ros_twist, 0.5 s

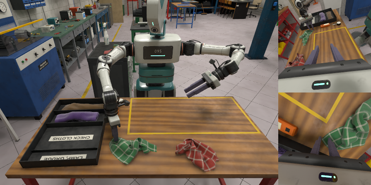R 635 -263 833, 1 0 -100, 93 38 1, 29. L 468 150 1006, 5 -82 -57, -100 -1 -9, 50. Base. Camera 1299 -106 1535, -85 -2 -53, -1 100 -2

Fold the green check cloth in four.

right_twist: {linear: {x: -0.008, y: -0.003, z: -0.003}, angular: {x: 0.00, y: -0.01, z: 0.00}}
right_gripper: {position: 0.016}
left_twist: {linear: {x: 0.000, y: 0.000, z: 0.000}, angular: {x: 0.00, y: 0.00, z: 0.00}}
left_gripper: {position: 0.050}
cmd_vel: {linear: {x: 0.000, y: 0.000}, angular: {z: 0.000}}
